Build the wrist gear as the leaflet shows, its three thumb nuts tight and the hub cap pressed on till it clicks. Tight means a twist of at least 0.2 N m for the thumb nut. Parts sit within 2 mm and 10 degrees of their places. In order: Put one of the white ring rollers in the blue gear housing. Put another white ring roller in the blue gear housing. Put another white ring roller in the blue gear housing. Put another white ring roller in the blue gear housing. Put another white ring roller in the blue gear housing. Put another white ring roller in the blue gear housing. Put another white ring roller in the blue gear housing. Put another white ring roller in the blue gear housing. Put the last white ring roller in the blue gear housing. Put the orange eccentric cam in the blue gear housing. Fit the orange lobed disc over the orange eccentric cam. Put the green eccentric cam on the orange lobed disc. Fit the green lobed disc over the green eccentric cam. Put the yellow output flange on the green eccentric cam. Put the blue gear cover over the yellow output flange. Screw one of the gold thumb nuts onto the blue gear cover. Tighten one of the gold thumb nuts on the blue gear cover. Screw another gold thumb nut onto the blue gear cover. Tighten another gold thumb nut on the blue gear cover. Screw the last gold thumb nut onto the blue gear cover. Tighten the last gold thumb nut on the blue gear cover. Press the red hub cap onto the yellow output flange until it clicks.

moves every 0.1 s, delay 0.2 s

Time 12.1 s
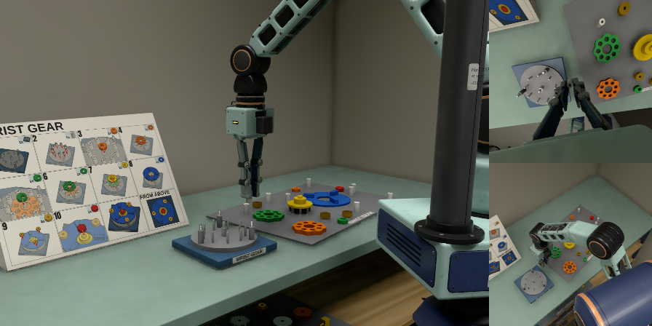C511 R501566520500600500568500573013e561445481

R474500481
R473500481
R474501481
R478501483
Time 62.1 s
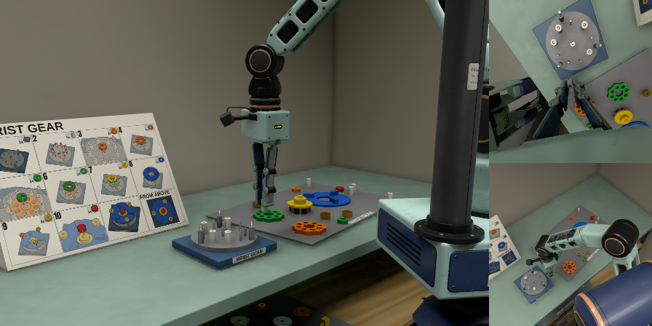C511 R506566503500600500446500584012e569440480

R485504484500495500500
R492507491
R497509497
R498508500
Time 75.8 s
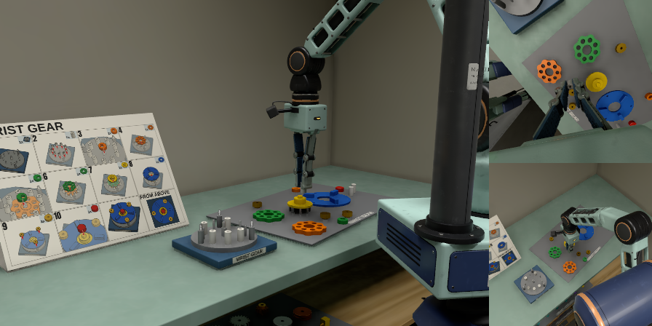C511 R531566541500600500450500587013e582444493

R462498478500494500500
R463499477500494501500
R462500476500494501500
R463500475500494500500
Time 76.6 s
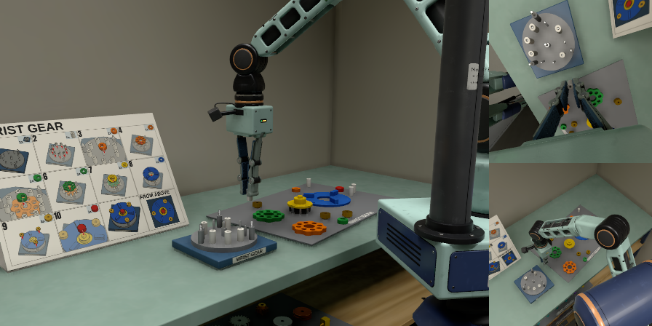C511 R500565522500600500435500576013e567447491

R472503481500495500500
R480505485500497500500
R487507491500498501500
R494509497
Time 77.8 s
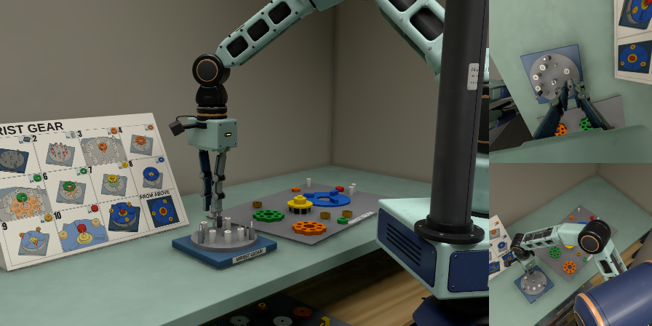C511 R482571510499600500428500569013e555454491

hold
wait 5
R501500501
R502501502
R502502502
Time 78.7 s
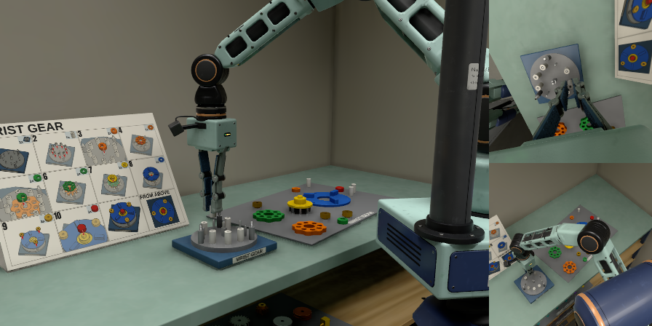C511 R482571510500600500428500569013e554455491

R501503501
R500504500
R499504500
R499504501
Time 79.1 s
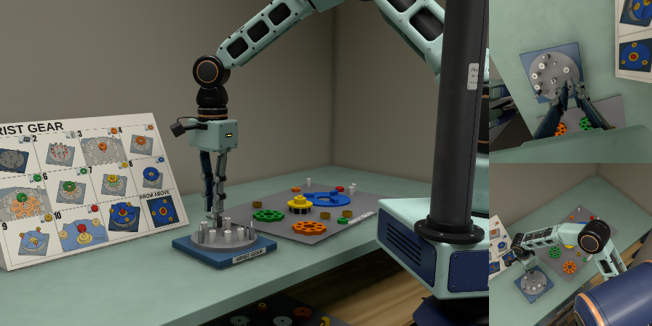C511 R483572511500600500428500569013e554455492

R500505501
R500506500
R500506499
R501506499
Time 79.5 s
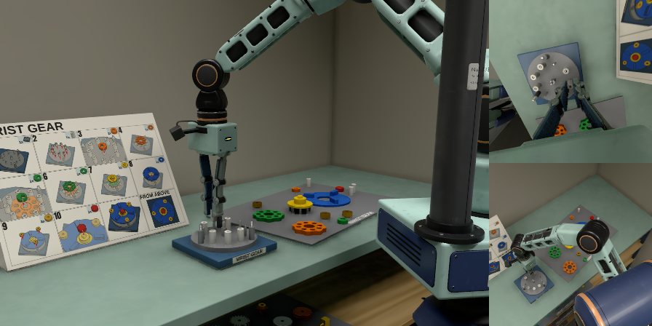C511 R482574511500600500428500569013e553456492

R501507500
R501508500
R500509500
R500506501
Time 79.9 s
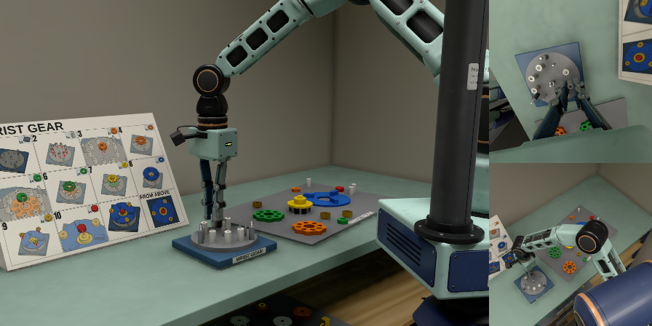C511 R482576511500600500428500569013e553457492

R501504501
hold
hold
hold
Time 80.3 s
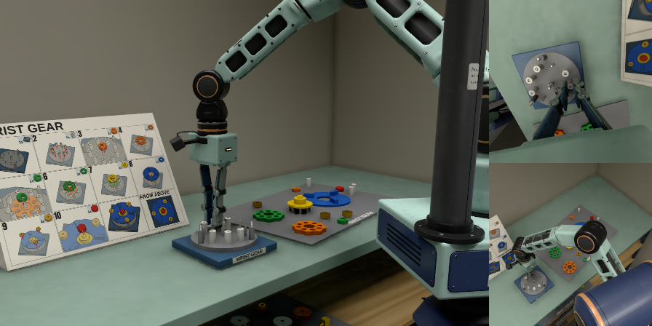C511 R482578511500600500428500569013e552458493

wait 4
R501502500500500500514
R501502500500500500507
hold
R499500500
R499499500
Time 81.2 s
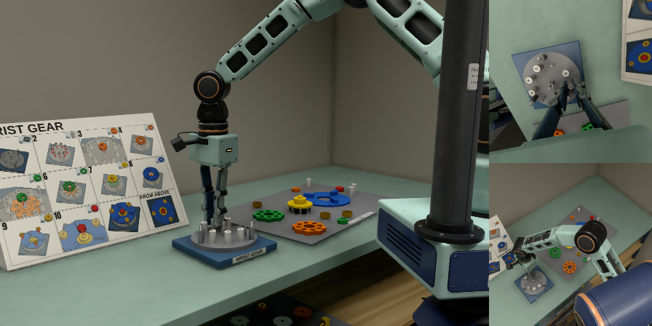C511 R483579511500600500428500569020e552458493

R500496500
R500492500
R499487500
R499483500
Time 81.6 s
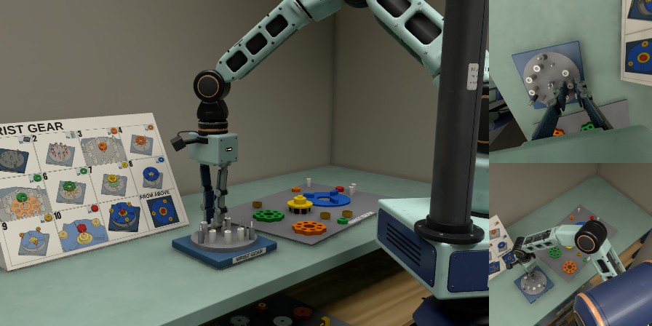C511 R483578511500600500428500569020e552458493

R499482501
R500485501
R500490501
R500495500
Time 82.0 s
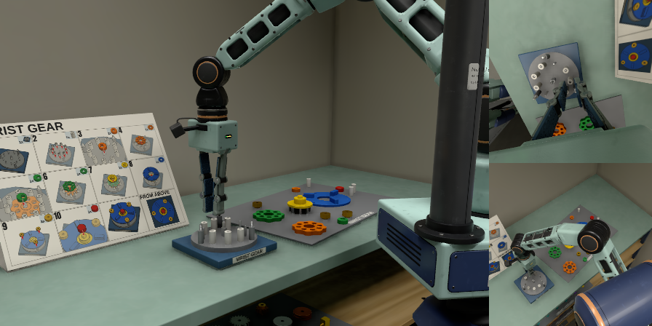C511 R482571511500600500428500569020e554455492

hold
hold
R504500504500500500510
R510500509
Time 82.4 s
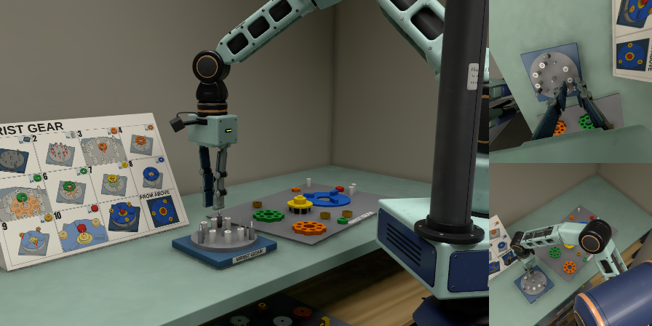C511 R482569511500600500428500569020e555454491

R519500517
R526500525500501500500
R531501530
R533502531
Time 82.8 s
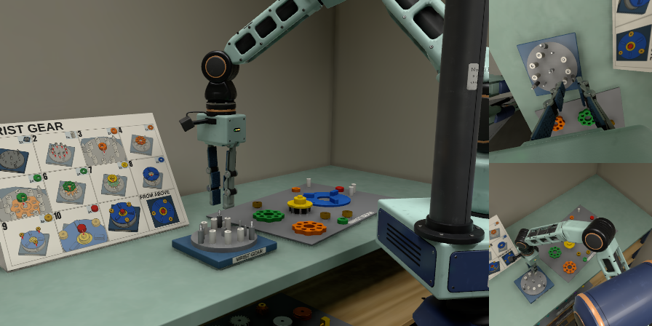C511 R490569518500600500428500570030e560452493

R534500531500501500500
R534498532
R533498533500501499500
R532499535500501499500
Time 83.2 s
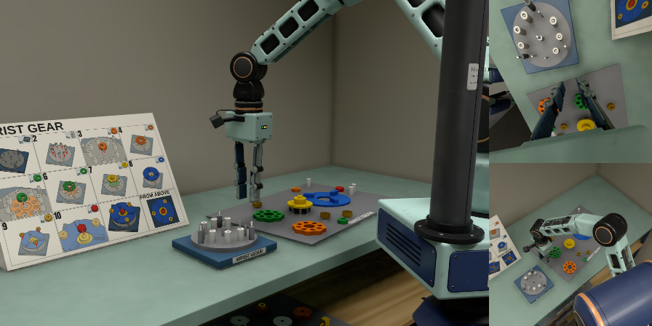C511 R503569530499600500429500571030e567451496

R530499534500501500500
R532500533500501500500
R532500532
R532500533500501500500
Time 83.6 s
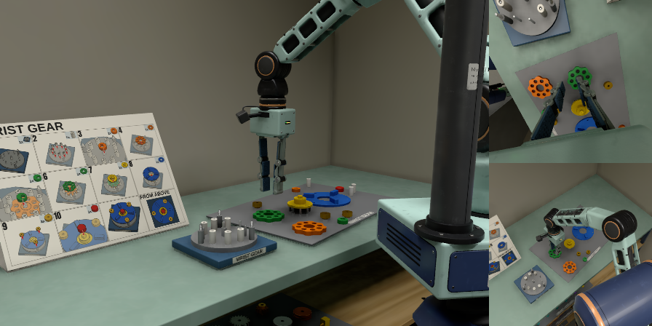C511 R517568545500600500430500571030e576451500

R532499532
R533499533500501499500
R533500532500501499500
R534501532501501500500
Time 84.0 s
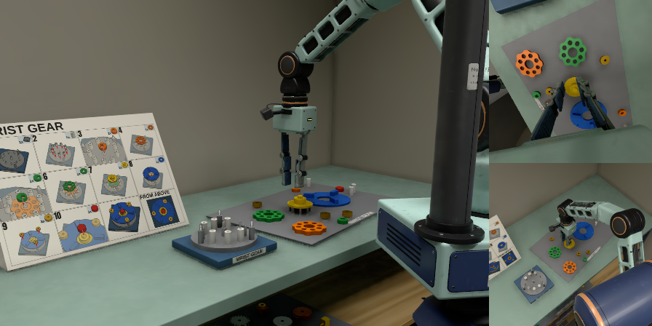C511 R533568561500600499431501572030e585453506

R533502532501501500500
R531503533
R528504532500501500500
R527504531
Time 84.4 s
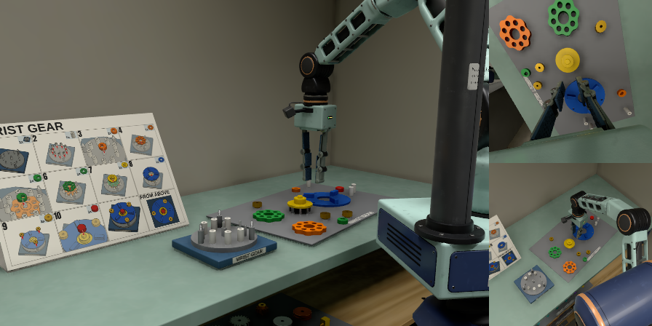C511 R548569576500600499432500573030e591458512

R527505529501501500500
R527507528
R528507528
R529507528500501499500
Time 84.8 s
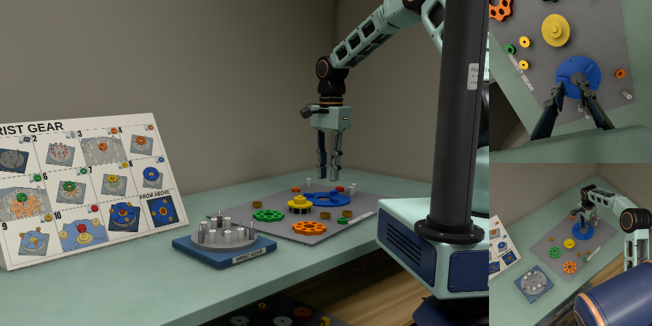C511 R560571589500600499433500574030e596465517

R529506526
R527506524501501500500
R522508521
R516510516
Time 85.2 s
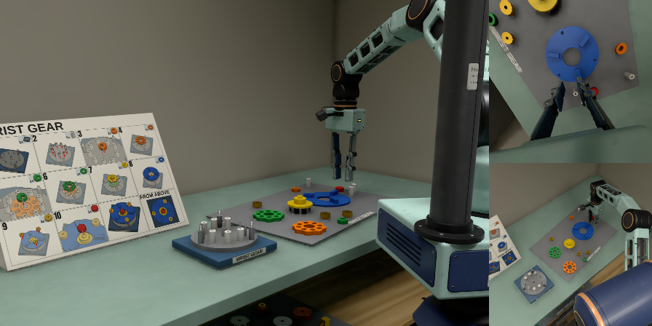C511 R571574599500600499433501575030e599471522

R509513510
R505514505
R501515501
R500514500
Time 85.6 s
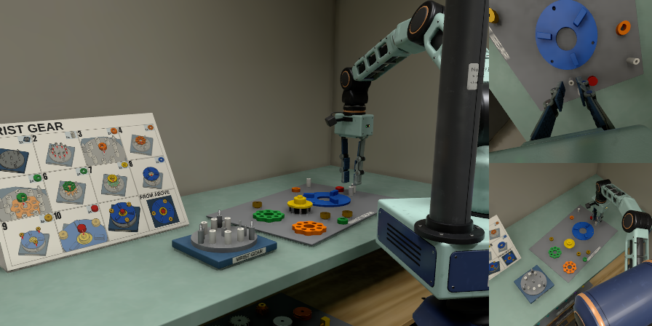C511 R577579605500600499434500575030e601479526

R499511500
R499506500
R499502500
hold
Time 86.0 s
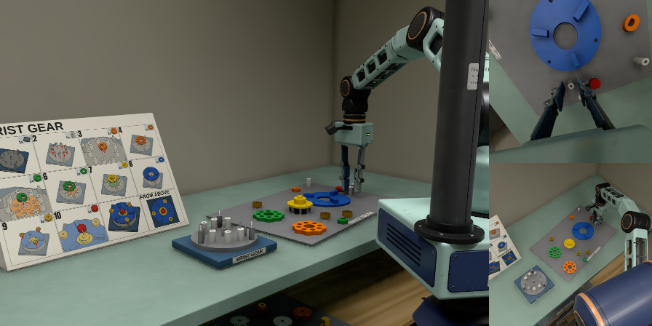C511 R577584605500600500434500575030e601481527

hold
R500500500500500500481
hold
hold
hold
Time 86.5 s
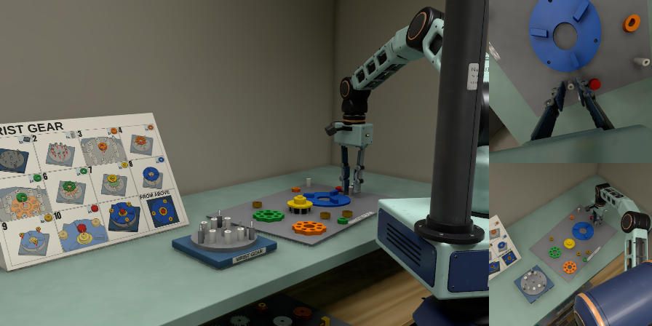C511 R577584605500600500434500575017e601481527

R500500500500500500496
hold
hold
hold
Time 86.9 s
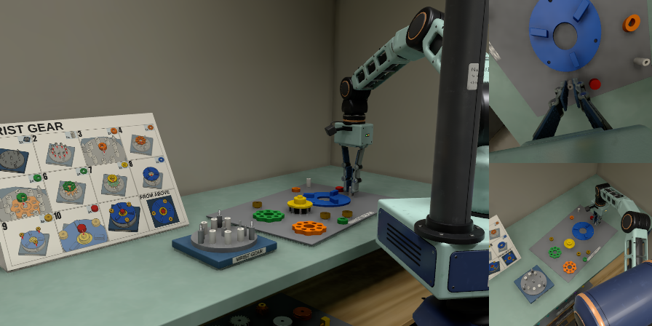C511 R577584605500600500434500575013e601481527

R500496500
R499492500
R498485499500501500500
R497481498500503500500
R493481493499506500500
R488484489499509500500
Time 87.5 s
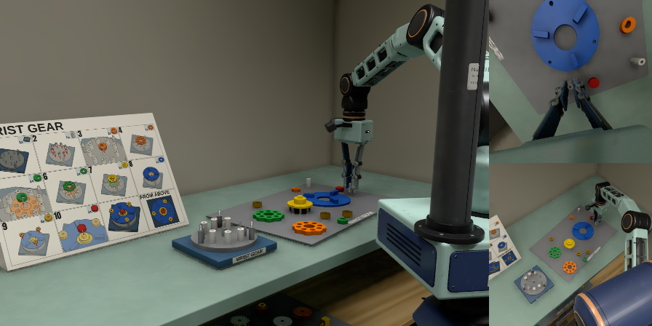C511 R577581605500600500434500576013e601479526

R484488484500512500500
R481490480500514500500
R480490478500515500500
R481491479499515500500
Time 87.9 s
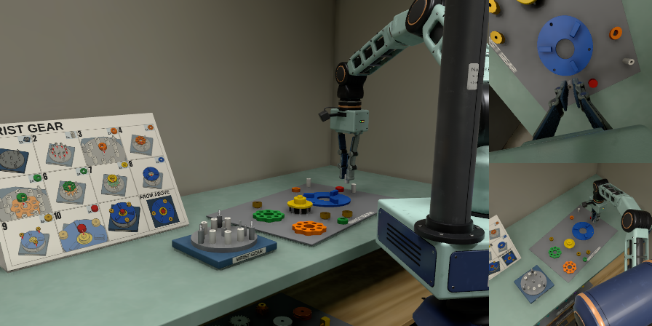C511 R572574600500600500445500583013e599472523

R480491479499515500500
R479490479499514500500
R479490478500514500500
R479492476500515500500
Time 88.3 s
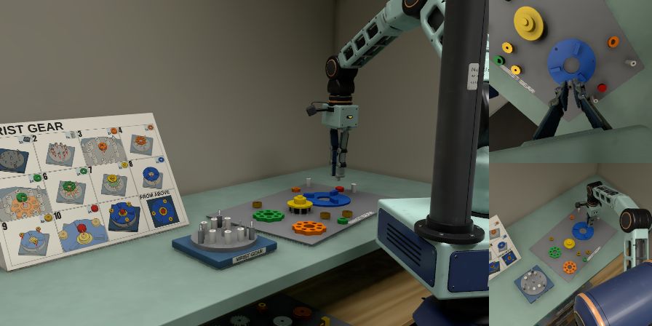C511 R563569591500600500466500594013e595464517

R477496475499515500500
R476499475499514500500
R475500475500514500500
R475499473500515500500
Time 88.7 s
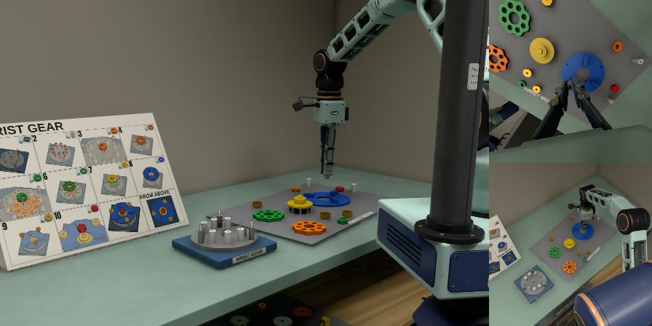C511 R552566579500600500490500600013e588456509

R475499473499514500500
R475499472499514500500
R475500470500514500500
R475499469500515500500
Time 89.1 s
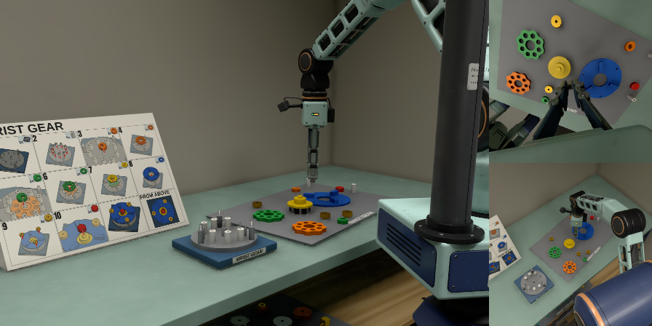C511 R542566569500600500510500600013e583452505

R476500471499514500500
R475500472499514500500
R474499472500515500500
R475498473500515500500
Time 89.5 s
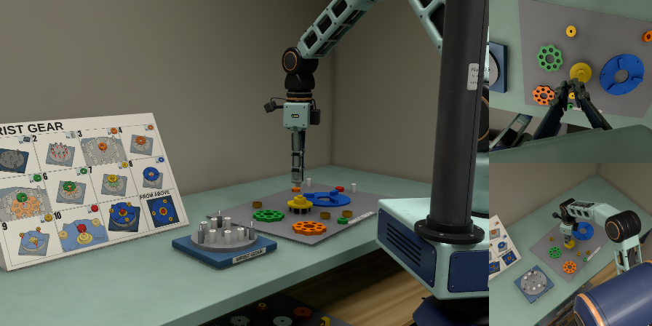C511 R531566556500600500532500595013e577448498

R476499474500514500500
R476500473499514500500
R475499473499514500500
R475500472500515500500
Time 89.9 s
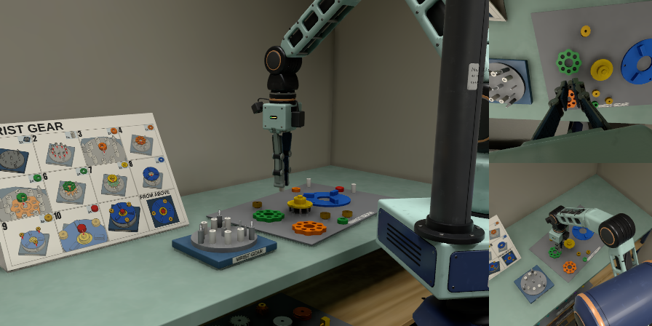C511 R519565543500600500554500584013e569446490

R475501473500514500500
R474501472500514500500
R474500472500515500500
R475500472500515501500
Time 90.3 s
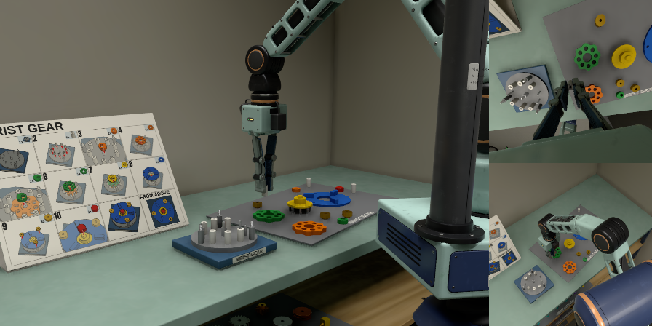C511 R509565532500600500570500572013e565445486

R475501471500514501500
R475503472500514500500
R475502473499515500500
R475501473499514500500
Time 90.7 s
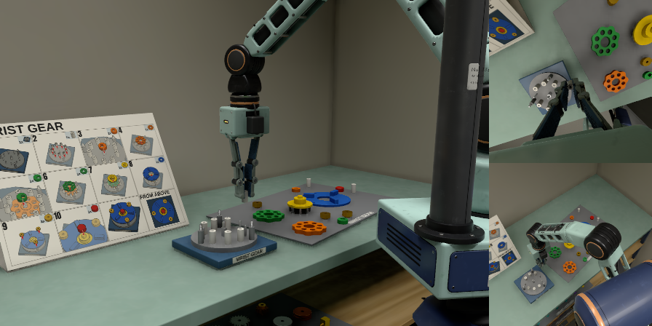C511 R498566519500600500584500554013e559445480

R475499473500514500500
R477500474500514500500
R478500477500513501500
R481500480500511501500
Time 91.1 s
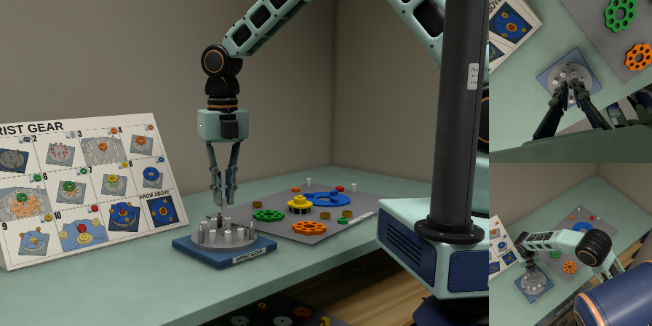C511 R487566507500600499594500534013e552447475

R487503486500508501500
R493508492500504500500
R497510497500502500500
R499510499
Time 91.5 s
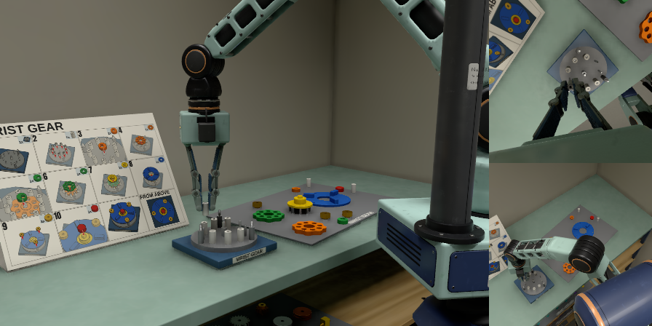C511 R479567498500600500598500518013e547449471

R500507500
R501504500
R500502500
hold
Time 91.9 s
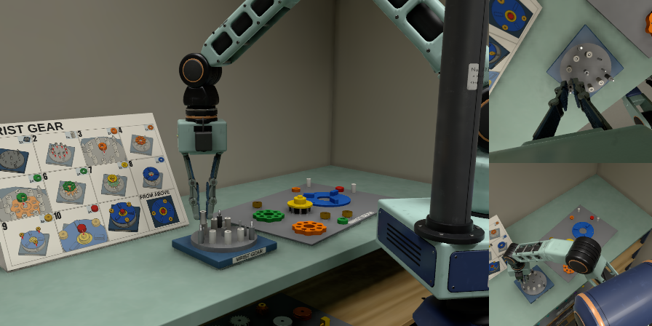C511 R478571498500600500599500516013e545450471

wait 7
R501501500
hold
R501501500
R501502500
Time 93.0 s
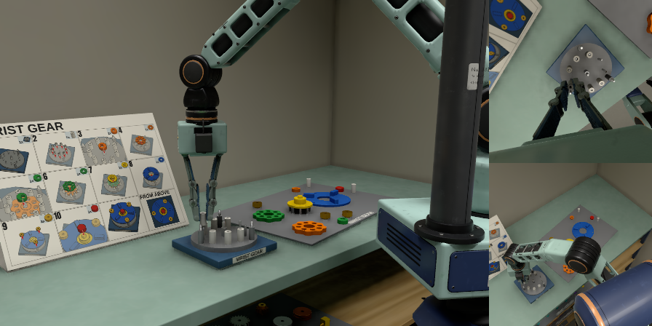C511 R478571497500600500599500516013e545451471

R500503500
R500504500
R500504500
R500504500
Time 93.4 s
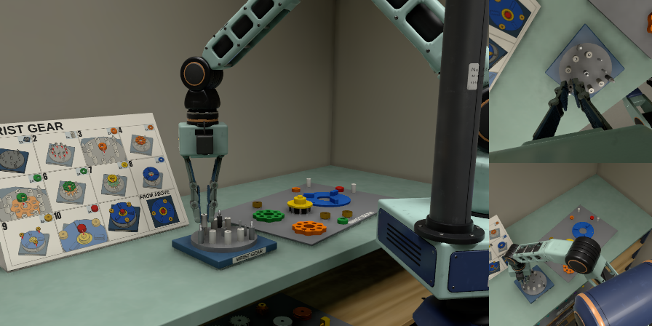C511 R478572498500600500599500516013e544451471

R500506500
R501507500
R501507500
R501507500
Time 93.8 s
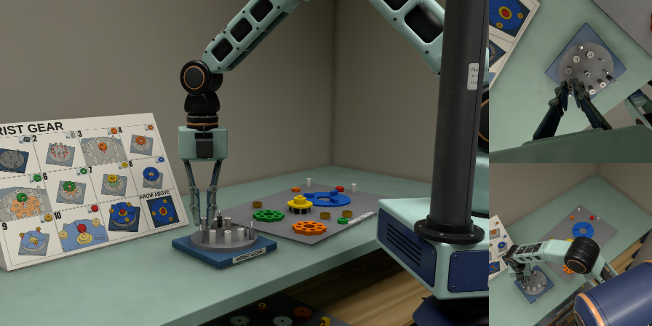C511 R478574497500600500599501516013e544452472

R501507500
R501507500
R501506500
R501504500
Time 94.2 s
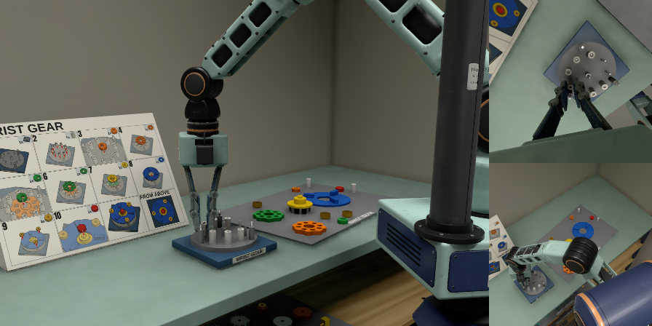C511 R478577497499600500599501516013e543453472

hold
hold
hold
hold
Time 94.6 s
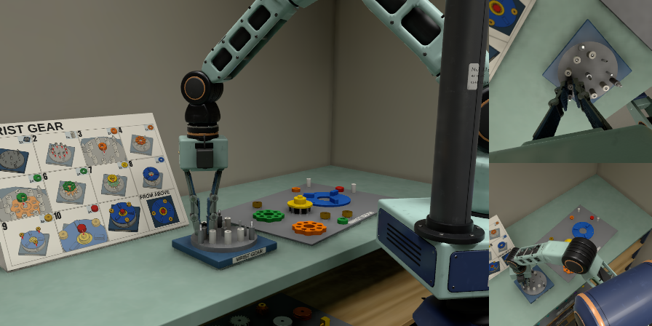C511 R478579497499600500599501516013e542453472

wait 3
R501501500500500499514
R501501500500500499507
hold
hold
R499498499
R499495499
